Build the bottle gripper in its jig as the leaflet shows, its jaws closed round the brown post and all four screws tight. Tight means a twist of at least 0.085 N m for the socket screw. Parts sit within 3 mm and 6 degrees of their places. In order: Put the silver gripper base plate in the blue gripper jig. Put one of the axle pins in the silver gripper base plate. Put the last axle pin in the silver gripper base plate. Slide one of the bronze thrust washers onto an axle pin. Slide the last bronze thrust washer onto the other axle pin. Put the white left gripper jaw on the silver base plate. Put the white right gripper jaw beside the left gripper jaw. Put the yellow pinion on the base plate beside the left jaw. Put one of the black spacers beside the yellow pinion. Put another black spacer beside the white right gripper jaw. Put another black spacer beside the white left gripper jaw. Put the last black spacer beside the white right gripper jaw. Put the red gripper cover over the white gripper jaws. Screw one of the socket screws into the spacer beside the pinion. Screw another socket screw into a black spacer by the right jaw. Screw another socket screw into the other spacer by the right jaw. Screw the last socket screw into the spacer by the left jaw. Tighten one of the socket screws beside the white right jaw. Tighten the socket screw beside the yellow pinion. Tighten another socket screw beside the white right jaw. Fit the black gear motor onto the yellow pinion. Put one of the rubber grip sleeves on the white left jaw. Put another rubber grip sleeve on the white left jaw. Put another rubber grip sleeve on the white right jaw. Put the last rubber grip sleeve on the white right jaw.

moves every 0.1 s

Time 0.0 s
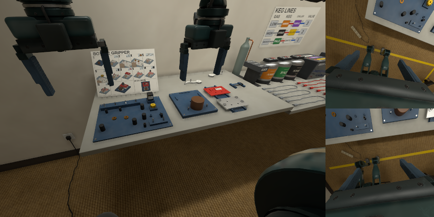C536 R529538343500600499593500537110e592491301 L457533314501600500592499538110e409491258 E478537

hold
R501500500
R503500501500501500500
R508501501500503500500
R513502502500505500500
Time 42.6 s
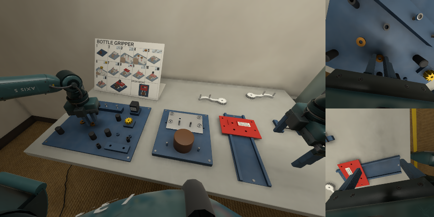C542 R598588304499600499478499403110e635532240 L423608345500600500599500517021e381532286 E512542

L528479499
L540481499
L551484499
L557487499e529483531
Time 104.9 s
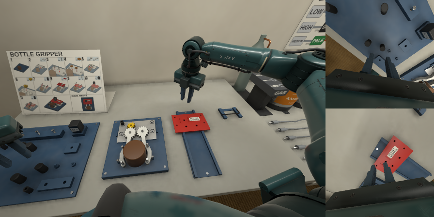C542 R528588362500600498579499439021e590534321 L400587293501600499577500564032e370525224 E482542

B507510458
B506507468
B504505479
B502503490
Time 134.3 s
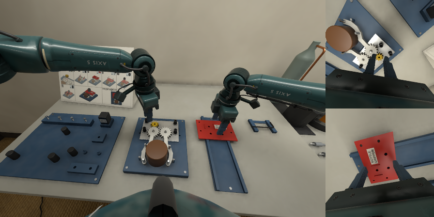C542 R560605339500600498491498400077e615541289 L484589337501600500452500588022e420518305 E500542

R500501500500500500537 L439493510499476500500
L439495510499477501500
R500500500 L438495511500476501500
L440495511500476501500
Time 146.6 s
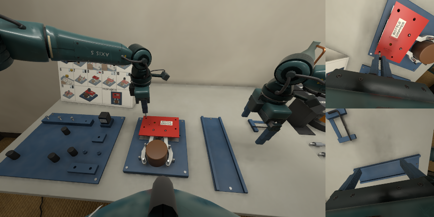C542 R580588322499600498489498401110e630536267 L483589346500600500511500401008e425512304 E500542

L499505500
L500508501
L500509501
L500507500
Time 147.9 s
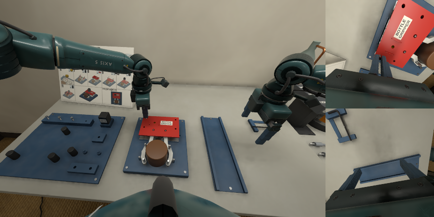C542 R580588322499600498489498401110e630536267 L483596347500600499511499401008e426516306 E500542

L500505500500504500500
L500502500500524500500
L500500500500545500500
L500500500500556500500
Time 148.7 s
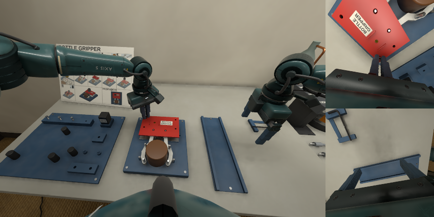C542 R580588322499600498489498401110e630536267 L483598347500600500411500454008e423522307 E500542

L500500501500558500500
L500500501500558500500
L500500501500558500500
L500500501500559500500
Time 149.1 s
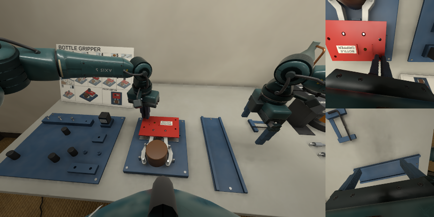C542 R580588322499600498489498401110e630536267 L483598347500600499407500538008e422524307 E500542

L500500501500558500500
L500500501500558500500
L500500501500558499500e498504500
L500500501500559499500
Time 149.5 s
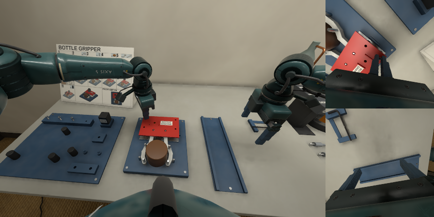C542 R580588322499600498489498401110e630536267 L483598347500600499458500591008e421527307 E500542

L500500501500559500500
R500500500 L500500501501558500500
L500500501501558500500
L500500501500558500500e500500500
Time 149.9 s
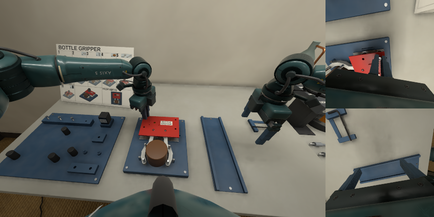C542 R580588322499600498489498401110e630536267 L483598346500600500552500585008e420529307 E500542

L500500501500558500500
L500500501500559500500
L499500501500558500500
L499500501501558500500
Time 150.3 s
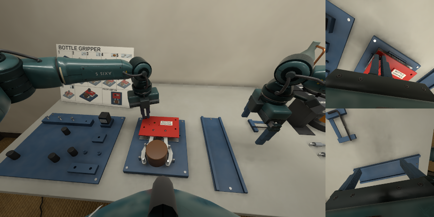C542 R580588322499600498489498401110e630536267 L483599346500600499599500516008e420530307 E500542

L500500501501558500500
L500500501500558500500
L500500501500555500500
L499500501501534500500
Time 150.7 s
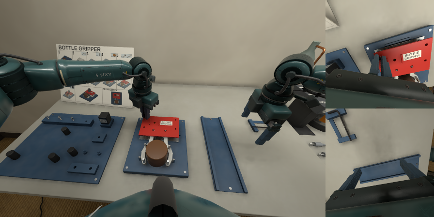C542 R580588322499600498489498401110e630536267 L483599346500600499578499437008e420533308 E500542

L499500501501513500500
hold
hold
L500500501500499500510
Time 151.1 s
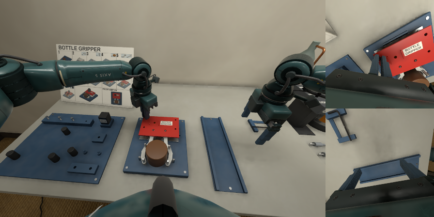C542 R580588322499600498489498401110e630536267 L483599346500600500569499428008e419533307 E500542

L500500501500499500507
hold
hold
L500500500500496500500
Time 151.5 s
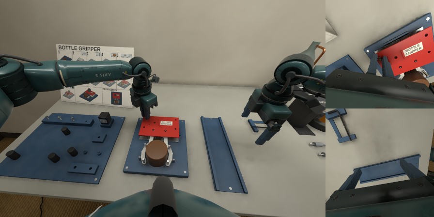C542 R580588322499600498489498401110e630536267 L483599347500600500570499429015e420533307 E500542

L500500500500475500500e501496500
L500500499500452500500
L500500499500442500500
L500500500500440500500
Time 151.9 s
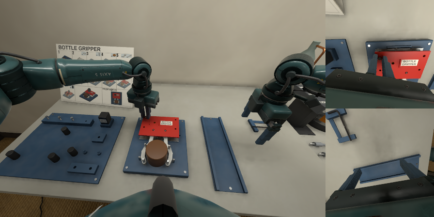C542 R580588322499600498489498401110e630536267 L483598346500600500598500478015e420531307 E500542

L500499500500439500500e502493500
L501499500500439500500
L501500500500440500500
L500501500500440500500
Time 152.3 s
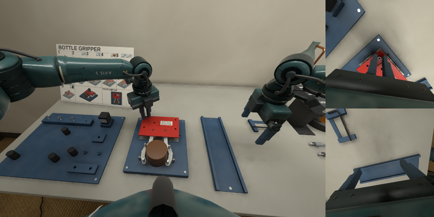C542 R580588322499600498489498401110e630536267 L483598347500600500578500563015e421529308 E500542

L499500500500439499500
L500500500500439499500e500493499
L500500500500439500500
L501500500500439500500
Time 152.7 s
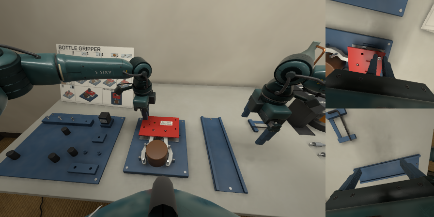C542 R580588322499600498489498401110e630536267 L483598347500600500499500600015e421527307 E500542

L500500500500440500500
L500500500500440500500
L500500500500439500500e502492499
L500500499500440500500
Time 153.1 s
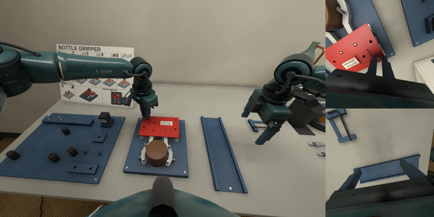C542 R580588322499600498489498401110e630536267 L483599347500600500421500562015e422525307 E500542

L500499499500440500500
L500500500500440500500
L500500500500439500500
L500500500500440500500e503492499
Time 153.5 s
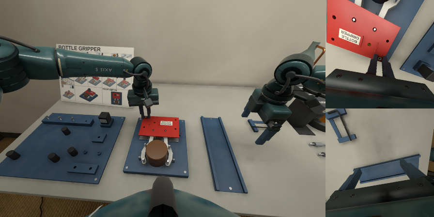C542 R580588322499600498489498401110e630536267 L483598347500600500403500478015e423523307 E500542

L500500500500439500500
L500500500500439500500
L500500500500440500500
L500500500500440500500e505488498
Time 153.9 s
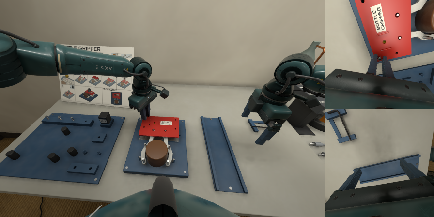C542 R580588322499600498489498401110e630536267 L483598347500600500457500410015e424519307 E500542

L500500500500440500500
L500500500500444500485
L500500500500465500500
L500500500500486500500
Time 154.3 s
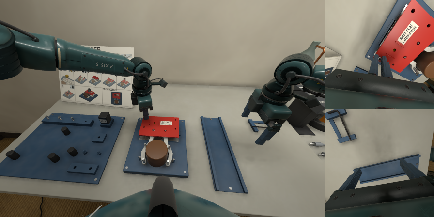C542 R580588322499600498489498401110e630536267 L483598347500600500527500404010e426515306 E500542

hold
L500500500500504500500
L500500500500526500500
L500500500500548500500
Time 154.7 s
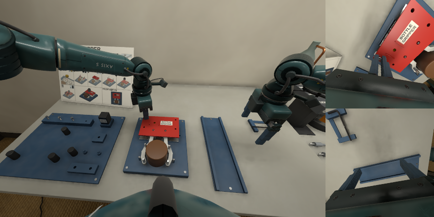C542 R580588322499600498489498401110e630536267 L483598347500600500517500401009e426516306 E500542

L500500500500558500500
L500500500500560500500
L500500500500560500500
L500500500500560500500
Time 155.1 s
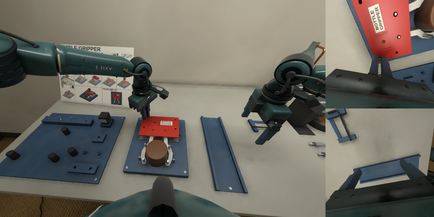C542 R580588322499600498489498401110e630536267 L483598346500600500435500424009e424520307 E500542

L500500500500560500500
L500500500500561500500
L500500501500561500500e498504500
L500500501500560500500
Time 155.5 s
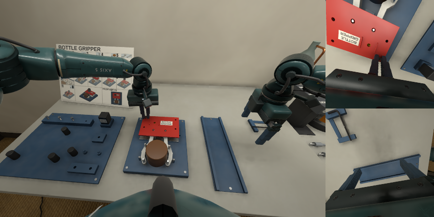C542 R580588322499600498489498401110e630536267 L483598346500600499400500503009e422523307 E500542

L500500501500561500500
L500500501500560500500
L500500501501560500500
L501500501501561500500
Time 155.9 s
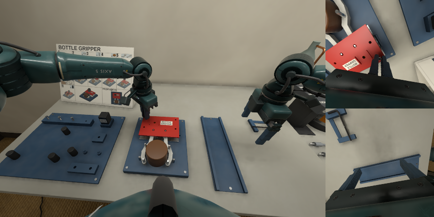C542 R580588322499600498489498401110e630536267 L483599346500600500440500580009e421526307 E500542

L501500501500560500500
L501500501500561500500e499502500
L500500500500560499500
L500500500500560499500
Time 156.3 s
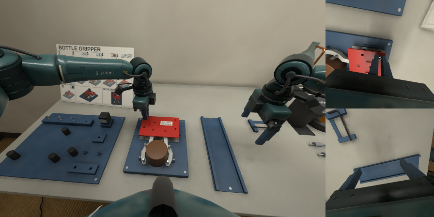C542 R580588322499600498489498401110e630536267 L483599346500600500525500597009e421528307 E500542

L501499500500560500500
L501499500500561500500
L500500500500561500500
L500500500500561500500
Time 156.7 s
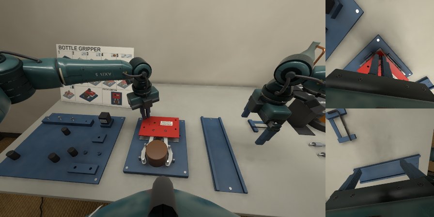C542 R580588322499600498489498401110e630536267 L483599346500600500591500541009e420531307 E500542

L500499500500560500500e500501500
L500499500500561500500
L500499500500561500500
L500500500500556500500
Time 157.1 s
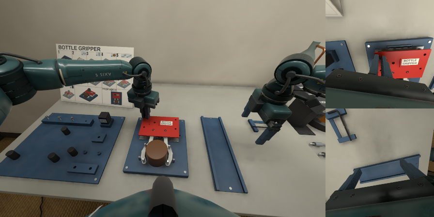C542 R580588322499600498489498401110e630536267 L483599346500600499589499454009e420532307 E500542

L500500500501536500500
hold
L500499500500502500500
hold
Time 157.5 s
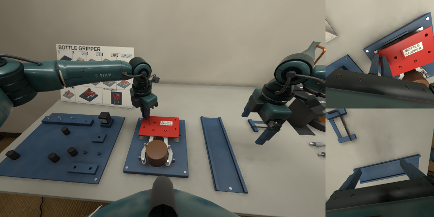C542 R580588322499600498489498401110e630536267 L483599346501600500570499429009e420533307 E500542

hold
hold
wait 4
L500498500500500500510
L500498500500500500506
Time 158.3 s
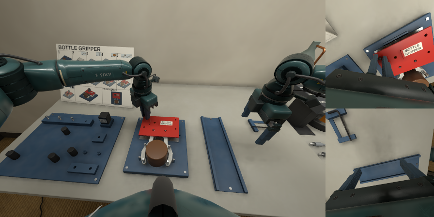C542 R580588322499600498489498401110e630536267 L483598347500600500570500429018e420532307 E500542

hold
L499501500
L499501500500487500500
L500501500500463500500e501496500
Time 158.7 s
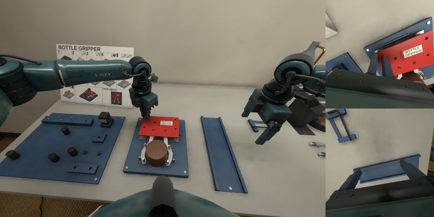C542 R580588322499600498489498401110e630536267 L483598346500600500580500440015e420532307 E500542

L500500500500446500500
L500500500500440500500
L500500500500439500500
L501500500500440500500e502495500
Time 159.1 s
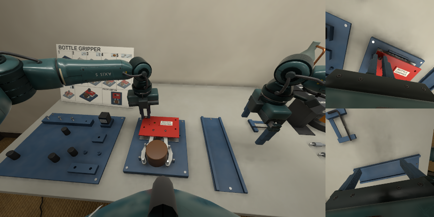C542 R580588322499600498489498401110e630536267 L483598346500600500597500523015e420531307 E500542

L500500500500440500500
L500500500500439499500
L500500500500439499500
L500500500500440500500e503492500
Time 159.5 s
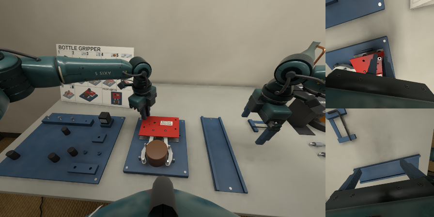C542 R580588322499600498489498401110e630536267 L483598347500600500553500585015e420529307 E500542

L500500500500440500500
L500499500500439500500
L500500499500439500500
L500500500500440500500
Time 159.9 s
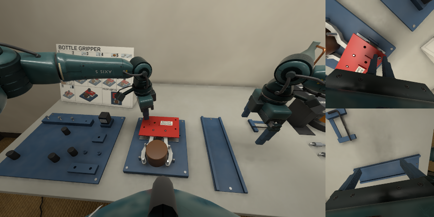C542 R580588322499600498489498401110e630536267 L483598347500600500466500594015e421527307 E500542

L500500500500440500500
L500500500500439500500e502492499
L500500500500440500500
L500500500500439500500
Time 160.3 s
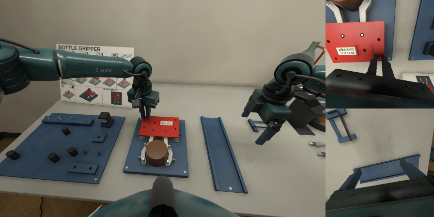C542 R580588322499600498489498401110e630536267 L483598347500600499406500533015e422524307 E500542

L500500500500439500500
L500500500500439500500
L501500500500440500500e504490499
L501500500500439500500
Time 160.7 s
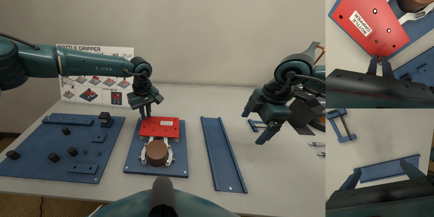C542 R580588322499600498489498401110e630536267 L483598347500600499416500446015e423521307 E500542

L500500500500440500500
L499500500500439500500
L500500500500439500500
L500500499500439500500
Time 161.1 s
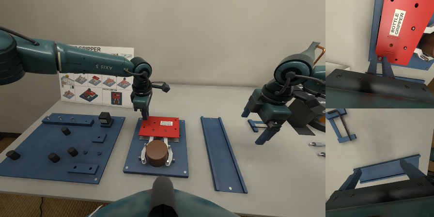C542 R580588322499600498489498401110e630536267 L483599347500600500489500401015e425518306 E500542

L500500500500453500486
L500500500500477500500
L500500500
hold
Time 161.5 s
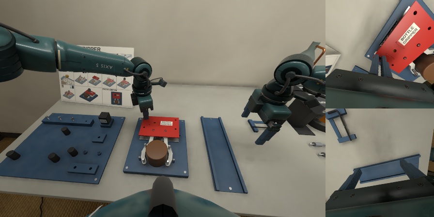C542 R580588322499600498489498401110e630536267 L483599347500600500531500405008e425517306 E500542

L500500500500513500500
L500500500500537500500e498503500
L500500500500554500500
L500500500500560500500
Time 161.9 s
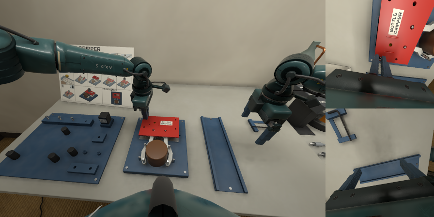C542 R580588322499600498489498401110e630536267 L483598346500600500475500403008e425518306 E500542

L500500500500560500500
L500500500500561500500
L500500500500560500500
L500500500500560500500
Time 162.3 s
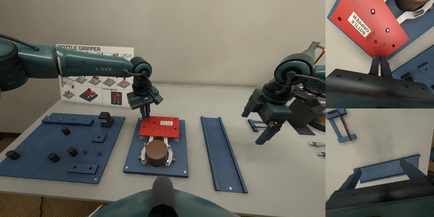C542 R580588322499600498489498401110e630536267 L483598346500600499409500459008e423522307 E500542

L500500500500560500500
L500500500500560500500e498504500
L500500500500561500500
L500500501500561500500
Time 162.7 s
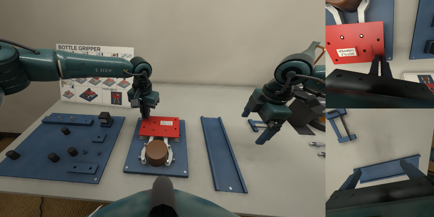C542 R580588322499600498489498401110e630536267 L483598346500600499407500536008e422524307 E500542

L500500501500560500500
L500500500500561500500
L500500500500561500500
L500500500500560500500e499502500
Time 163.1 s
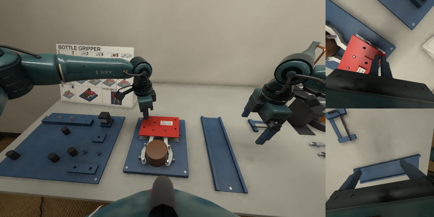C542 R580588322499600498489498401110e630536267 L483598346500600499481500598008e421528307 E500542

L500500500500560500500
L500500500500561500500
L500500500500560500500
L500500500500560500500
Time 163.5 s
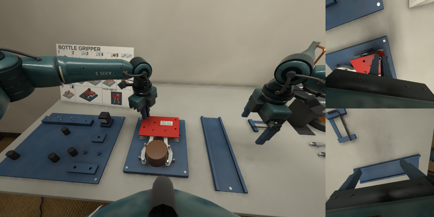C542 R580588322499600498489498401110e630536267 L483599346500600500564500577008e421529307 E500542

L500500500500561500500
L500499500500561500500e499502500
L500499500500561500500
L500500500500561500500
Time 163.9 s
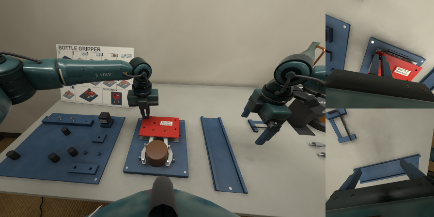C542 R580588322499600498489498401110e630536267 L483599346500600500600500497008e420531307 E500542

L500500500500560500500
L500499500500561500500
L500499500500547500500
L500499500500523500500
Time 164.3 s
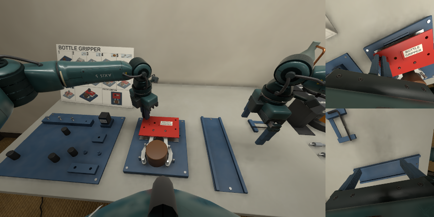C542 R580588322499600498489498401110e630536267 L483599346500600500571500430008e420533307 E500542

L500499501500506500500
hold
hold
L500499500500500500510
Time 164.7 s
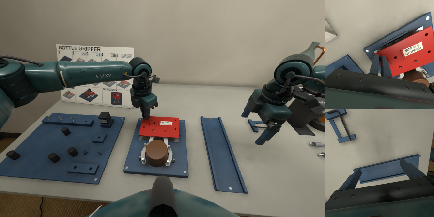C542 R580588322499600498489498401110e630536267 L483599346500600499570499428008e420533308 E500542

L500499500500500500507
hold
hold
L500501500500486500500e501496500
